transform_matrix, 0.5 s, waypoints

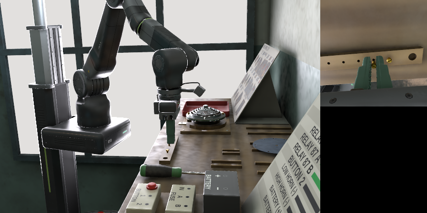R 535 -326 45, 0 0 -100, 22 -97 0, 8. Base. Camera 893 -1253 378, -38 90 -23, 92 38 -4
matrix: 0.974 0.225 -0.001 0.535 0.225 -0.974 0.004 -0.326 0.000 -0.004 -1.000 0.045; gripper: 0.008
base: 0.000 0.000 0.000

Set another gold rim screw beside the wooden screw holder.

matrix: 0.974 0.225 -0.001 0.534 0.225 -0.974 0.004 -0.327 0.000 -0.005 -1.000 0.037; gripper: 0.000
